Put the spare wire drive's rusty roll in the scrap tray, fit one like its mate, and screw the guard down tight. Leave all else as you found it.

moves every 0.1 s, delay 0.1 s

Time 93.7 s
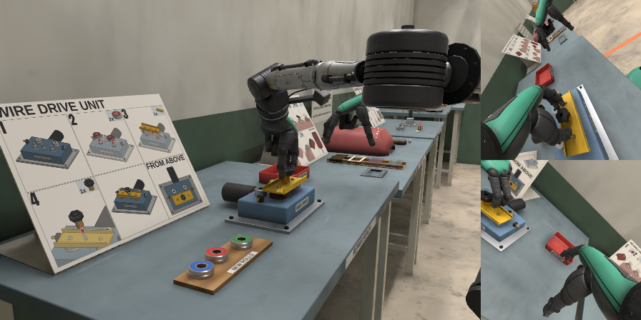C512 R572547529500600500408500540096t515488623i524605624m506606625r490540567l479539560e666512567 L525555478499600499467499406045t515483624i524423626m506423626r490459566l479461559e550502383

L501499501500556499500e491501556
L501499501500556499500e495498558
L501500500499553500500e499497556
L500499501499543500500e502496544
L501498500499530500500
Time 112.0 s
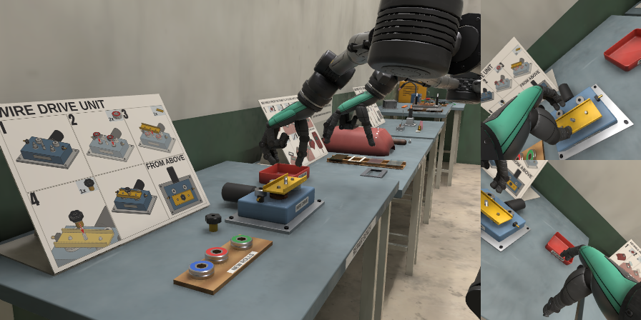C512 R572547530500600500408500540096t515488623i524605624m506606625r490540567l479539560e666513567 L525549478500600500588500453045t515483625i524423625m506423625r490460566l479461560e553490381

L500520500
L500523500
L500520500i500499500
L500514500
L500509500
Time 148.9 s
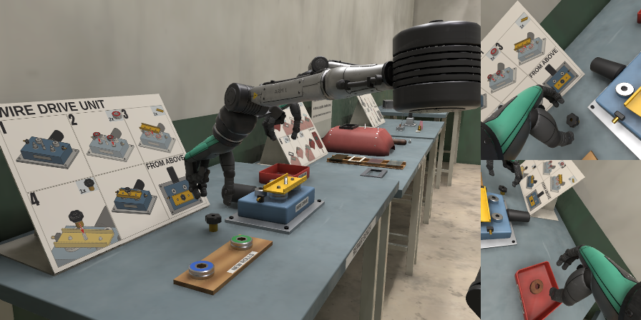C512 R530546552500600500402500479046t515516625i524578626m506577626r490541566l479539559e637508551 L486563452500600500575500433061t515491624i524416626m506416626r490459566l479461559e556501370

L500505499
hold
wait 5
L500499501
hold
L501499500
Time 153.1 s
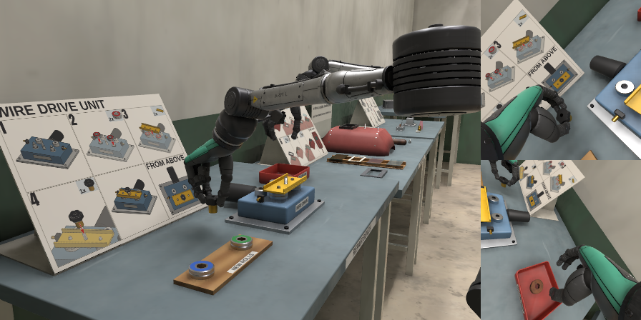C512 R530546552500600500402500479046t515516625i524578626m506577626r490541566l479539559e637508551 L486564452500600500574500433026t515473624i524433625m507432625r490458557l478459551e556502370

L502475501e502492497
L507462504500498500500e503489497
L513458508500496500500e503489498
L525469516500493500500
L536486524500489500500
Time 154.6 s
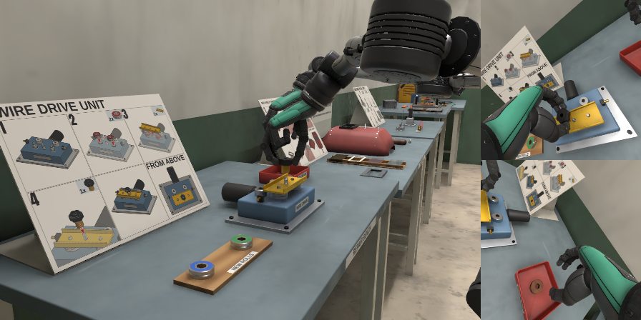C512 R530546552500600500402500479046t515516625i524578626m506577626r490541566l479539559e637507551 L525550478500600500596500471026t515473624i524433625m507433625r490457556l478459551e551491385

L500502499
hold
hold
hold
L500500500
L500502500
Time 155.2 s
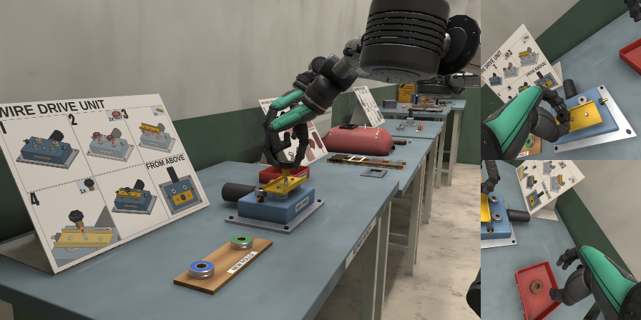C512 R530546552500600500402500479046t515516625i524578626m506577626r490541566l479539559e637507551 L525551478500600500596500471026t515473624i524433625m507433625r490457556l478459551e551491385

L500503500t503481495
L500503499
L500503499
L501504500
hold
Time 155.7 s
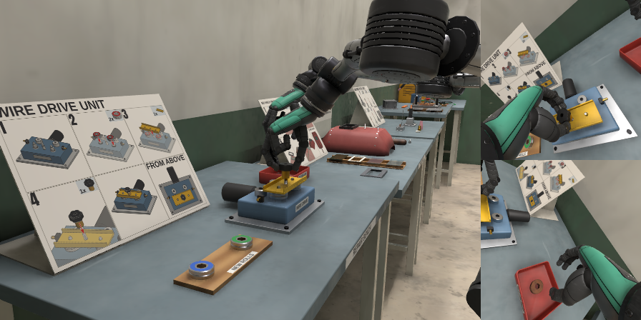C512 R530546552500600500402500479046t515516625i524578626m506577626r490541566l479539559e637507551 L525552478500600500596500471026t516473624i524433625m507433625r490457556l478459551e551492385

hold
hold
L500500499t502476492i498512497m499511496
L500501499t504464484i497519494m499517493r500500501
L499502499t504459480i497522492m499520491r499500500
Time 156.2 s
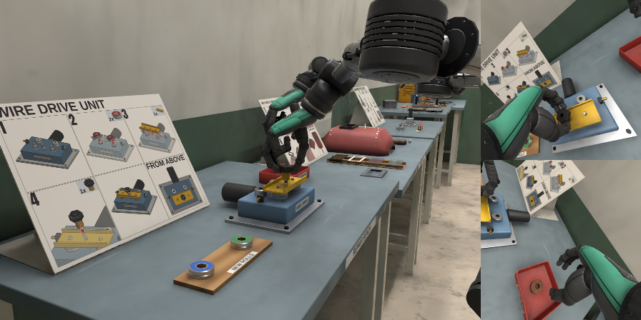C512 R530546552500600500402500479046t515516625i524578626m506577626r490541566l479539559e637507551 L525553478500600500596500471026t516473624i524433625m506433625r490457556l478459551e551492385

L499502499t504459480i497524492m499521491
L500501500500503500500t504460481
L500500500500507500500t504464484i496521493m499518493r500499499
L500499501500518500500t503471489i495517495m500513495l500499499
L500499501500529500500t502479493i496513496m500508497r500499499
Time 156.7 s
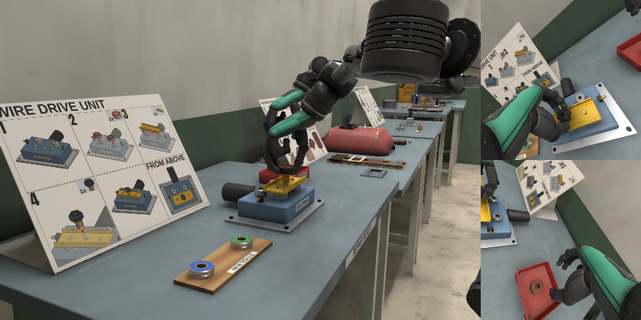C512 R530546552500600500402500479046t515516625i524578626m506577626r490541566l479539559e637507551 L525554478500600500594500466023t515472624i526433626m506435625r490457556l478459551e551493384

L500500500500539500500t502482495i497511497m500507498
L500500500501545500500e508507478
L500500500501546500500t502480494i497513496m501508497
L501499500501545500500l501500501
L501499500501544500500t502478493m501509497
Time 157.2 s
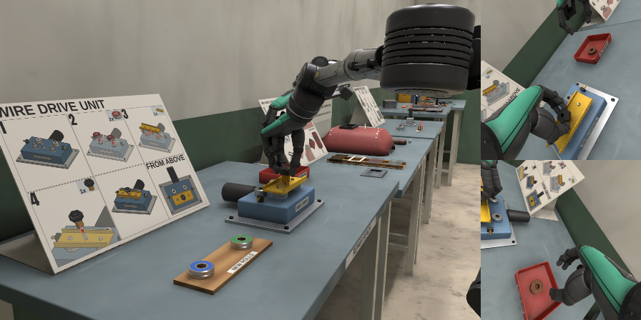C512 R530546552500600500402500479046t515516625i524578626m506577626r490541566l479539559e637507551 L525554478500600499552499414025t515473624i524433626m505434625r490457555l478458550e555496374

L501499500500544500500t503475492i498515496m500511496
L501499500500545500500t503473490i498516495m500512495
L501499500500548500500
L502499500500553500500
L502499500500556500500
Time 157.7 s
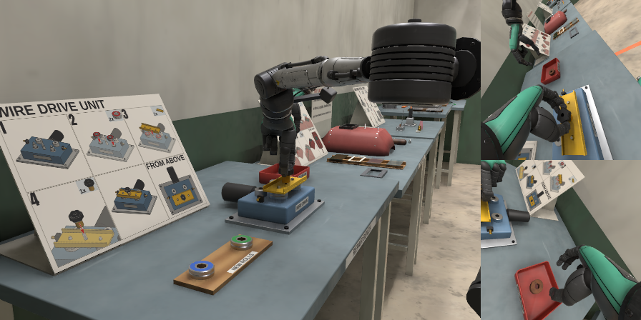C512 R530546552500600500402500479046t515516625i524578626m506577626r490541566l479539559e637507551 L525554478500600499473499404024t516473624i524433626m506434625r490457555l478458551e551500381

L502499499500556499500
L501499499500556500500
L502499499500556500500t503475491i497515495m500511496e496497557
L501499499499549500500t502479493i498513496m500509496e500493549
L501499498499538501500t503476492i498513496m500510496e502495536
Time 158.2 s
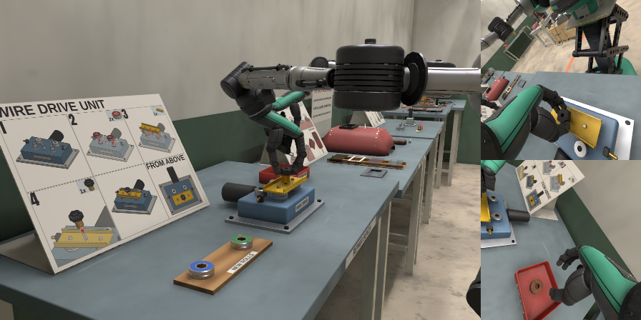C512 R530546552500600500402500479046t515516625i524578626m506577626r490541566l479539559e637507551 L525554478500600501404501471024t515473624i524433626m506434625r490457555l478458551e546503407

L500499498499523501500t503474491i498514496m500511496e502498521
Lt503475492m500510497
L500499498499502500500t503472490i498516495m499512495
Li498515495
Lt503473490
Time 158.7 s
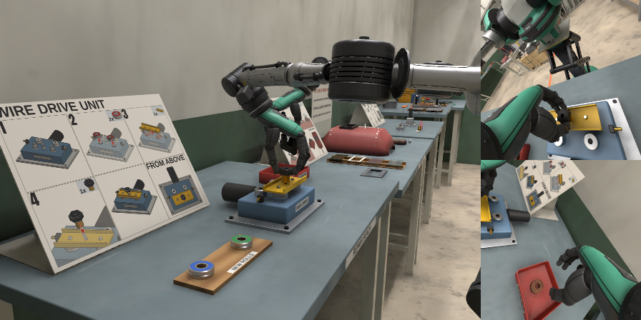C512 R530546552500600500402500479046t515516625i524578626m506577626r490541566l479539559e637508552 L525554478501600500400501508025t515473624i524433626m506434625r490457555l478458551e547502417

Lt503475491m500510496
L500499498500499501500t501488497i499507499m500505499
Lt501500500i501500500m501500500
L500499498500494501500t500501500i500499500m500499500
L500499498500486500500t500501500i500498500m500498500
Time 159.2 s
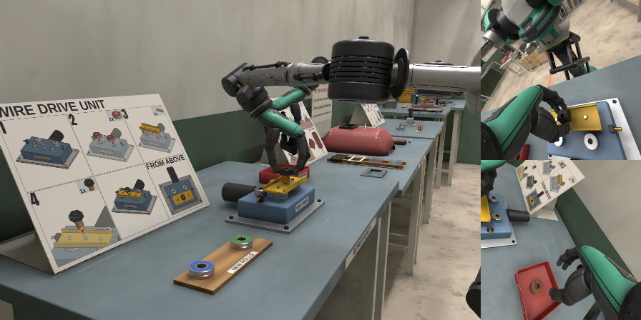C512 R530546552500600500402500479046t515516625i524578626m506577626r490541566l479539559e637507551 L525554478500600500400500508027t515475624i525432626m505433625r490457555l478458551e547502417

L500500498500471500500t500501500i500498500m500498500
L500500498500455501500t501502500i500497500m500497500e498499455
L500500498500444501500t501508500i500492500m500492500r500501502l500500502e502497443
L500499499500440500500r500502506l501502505e507496439
L501498500501439500500t500505500m501495500r500504505l501503506e511496442
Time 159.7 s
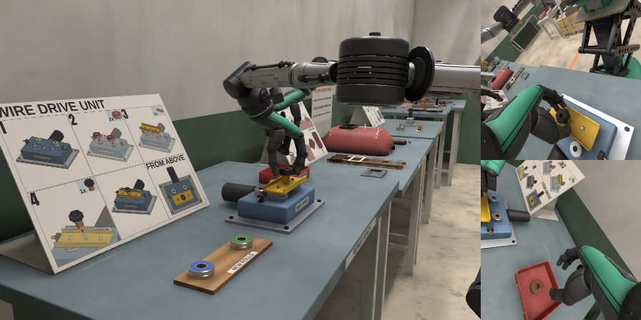C512 R530546552500600500402500479046t515516625i524578626m506577626r490541566l479539559e637507551 L525555478499600499419499442039t515480624i524426626m505427625r490457557l478458552e547502400

L501500500501439500500i499499500r500502506l500501503e515496446
L500497501502443500500r500500504l500500502e516493455
L502499500502449500500r500499503l500500502e513494468
L502500500502454500500r500500502e510494478
L501498501501455501500r500500502
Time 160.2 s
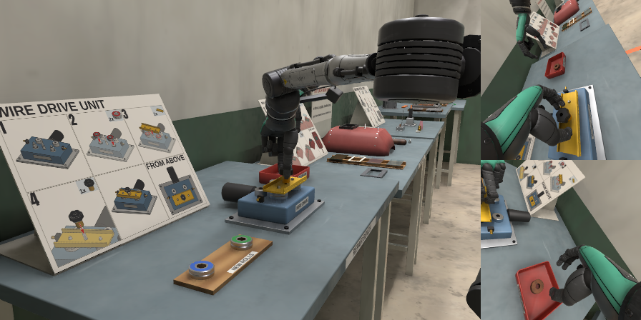C512 R531546551500600500402500479046t515516625i524578626m506577626r490541566l479539559e637508552 L525555478500600499505499400045t515484624i523423626m506424625r490459564l478460558e553499377

L501499501501456501500l500500501
L501499501501455501500r500500501
L501499500500452500500
L500500501500449500500l501501501
L500500501500446501500
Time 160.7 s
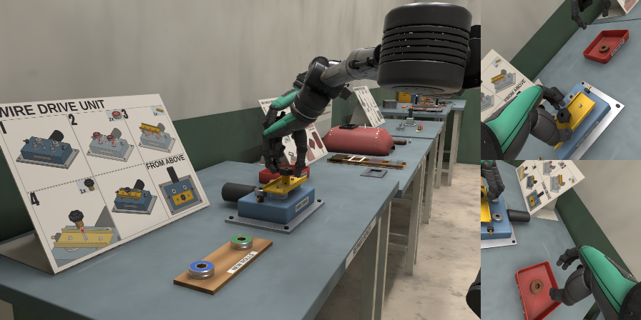C512 R530546552500600500402500479046t515516625i524578626m506577626r490541566l479539559e637508552 L525554478501600500577499437045t515484624i523423626m506424625r490460566l478460559e554496376

L500500501499443501500
L500500501499440500500e488489555
L501500501499440500500e492491558
L501500500499440500500e496497556
L502500500498442500500e500495553
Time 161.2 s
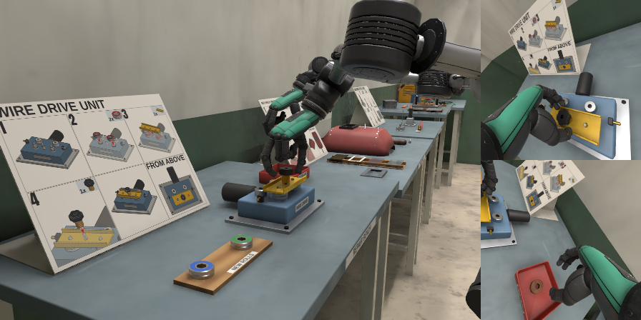C512 R530546552500600500402500479046t515516625i524578626m506577626r490541566l479539559e637508552 L525555478500600501594499535045t515484624i523423626m506424625r490460566l479461560e548491399

Re500497500 L502500500498452500500e505489543
L502501499499466499500e504492530
L501497500500481500500e504492515
hold
hold
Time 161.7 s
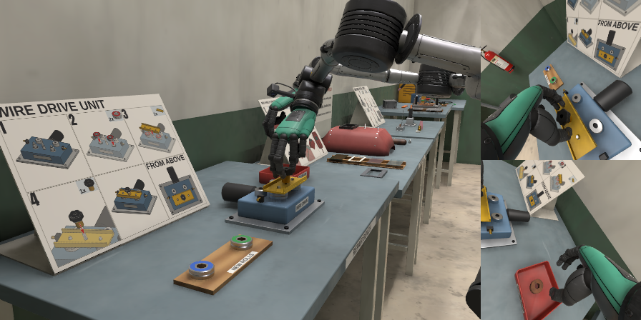C512 R530546552500600500402500479046t515516625i524578626m506577626r490541566l479539559e637507552 L525555478499600500555500584045t515484624i523423626m506424625r490460566l479461560e549488417

hold
hold
hold
L500499500500502499500t500495500i500506500m500505500
L500499500500503499500t500489500i500512500m500511500
L500499500500506500500t500488500i500509500m500512500
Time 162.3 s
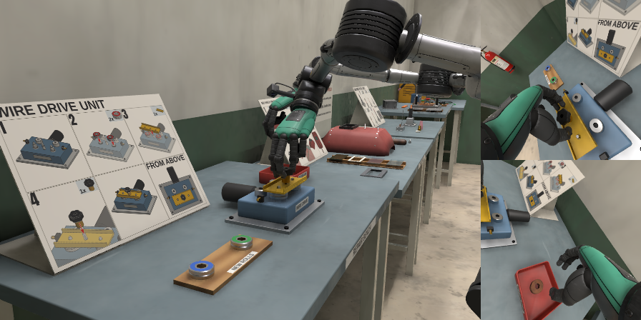C512 R530546552500600500402500479046t515516625i524578626m506577626r490541566l479539559e637507552 L525555478500600500555500583040t515481624i523427626m506426626r490460566l479461560e550488418

L500500500500511500500t500494500i500507500m500506500
L500500500500521500500t501493498i500506498m500503498
L500500500500532500500t502476492i498514495m499510495r500500497l500500498
L500500500500543500500t502470489i498517494m499513494e500494466
L500499500500551500500t502469489m500513495r500500497l501500497e502494457
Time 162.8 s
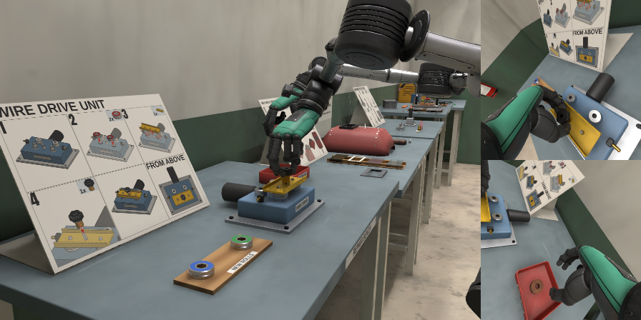C512 R530546552500600500402500479046t515516625i524578626m506577626r490541566l479539559e637507552 L525555478501600500582500557025t516474624i524434625m506435625r490460565l479461559e549487412

L500499500501555500500t503465485i497519493m500515493r500500497e503501449
L500499499501556500500t503462483i497521492m500517492r500500497l501500497e505509446
L500499499501556500500r500500497e509511447
L500500500501556500500t503465485i497520493m500516493r500500497l500500498e511514453
L500500500501553500500t502469488i496517494m499514494r500499497l500500498e510517461
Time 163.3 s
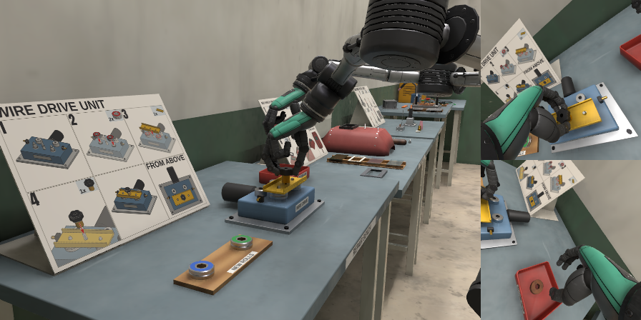C512 R531547551500600500402500479046t515516625i524578626m506577626r490541566l479539559e637507551 L525555478500600499593499462023t516473624i526435625m506435624r490460560l480461555e551488387

L500499500501549500500t502474490i496515495m499512495l500500498e509513472
L500500499501545500500t501477492i497513496m500510496r500499498l500499498e505508485
L500500500501543500500t501479493i497512496m501509497r500499498
L499499500501542499500t501481494m501509497l500499499
Re500501501 L500500500501543499500r500499499l500499499e494518507
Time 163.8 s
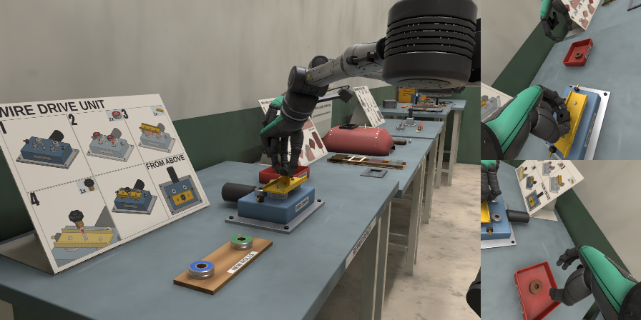C512 R530546552499600500402500479046t515516625i524578626m506577626r490541566l479539559e637506551 L525555478500600499532500405025t516474624i524434625m506434625r490459557l479460552e555494375

L500500500500546500500t501478493i498514496m500510496r499499499
L500500500500549499500t501473490i497516495m499512495l500499500
L500500500500553499500t502469488i497519494m499515494r500499499l500499500
L500500500500556499500t502468487i497519493
L500500500500557499500t502467487i497520493m500515494e488503552
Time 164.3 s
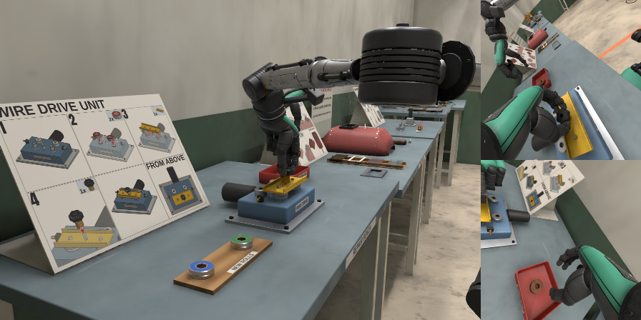C512 R530546552500600500402500479046t515516625i524578626m506577626r490541566l479539559e637506552 L525555478499600500448500415024t516473624i524434625m506435625r490457556l478458551e550501384

L500500500499556500500e491500557
L500500500499556500500t501469488i497519493m500514494e496500559
L500500500499550500500t501472489i497518494m500513494e500501552
L500500500499539500500t500474490i497516494m500512495e502500540
L500500500498525500500t500476492i497515495m500511496
